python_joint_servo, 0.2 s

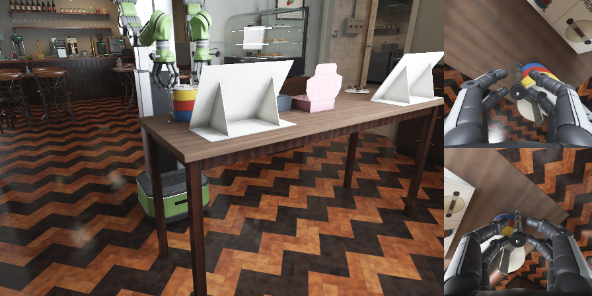R joints -2 13 46 47 131 134 -86, 588 -182 990, 0 0 -100, -79 -62 0, 29, tips 18 -22 146, 18 23 146, -18 23 146, -18 -23 146. L joints -21 25 36 40 134 128 -77, 589 0 991, 0 0 -100, 60 -80 0, 34, tips 18 25 147, 18 -25 146, -18 -25 147, -18 25 146. Torso joints 830. Base. Camera 1823 -597 1160, -82 46 -34, 49 87 -2
right.servo_j([-0.031, 0.232, 0.794, 0.817, 2.278, 2.336, -1.498])
right.gripper.move(0.029)
right.move_thumb(0.018, -0.022, 0.146)
right.move_index(0.018, 0.023, 0.146)
right.move_middle(-0.018, 0.023, 0.146)
right.move_ring(-0.018, -0.023, 0.146)
left.servo_j([-0.372, 0.443, 0.634, 0.703, 2.346, 2.226, -1.347])
left.gripper.move(0.034)
left.move_thumb(0.018, 0.025, 0.147)
left.move_index(0.018, -0.025, 0.146)
left.move_middle(-0.018, -0.025, 0.147)
left.move_ring(-0.018, 0.025, 0.146)
torso.move(0.830)
base.move(0.000, 0.000, 0.000)

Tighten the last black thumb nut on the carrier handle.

right.servo_j([-0.031, 0.225, 0.789, 0.840, 2.265, 2.345, -1.414])
right.gripper.move(0.022)
right.move_thumb(0.018, -0.019, 0.146)
right.move_index(0.018, 0.018, 0.146)
right.move_middle(-0.018, 0.020, 0.146)
right.move_ring(-0.018, -0.020, 0.146)
left.servo_j([-0.372, 0.442, 0.635, 0.704, 2.345, 2.227, -1.347])
left.move_index(0.018, -0.025, 0.147)
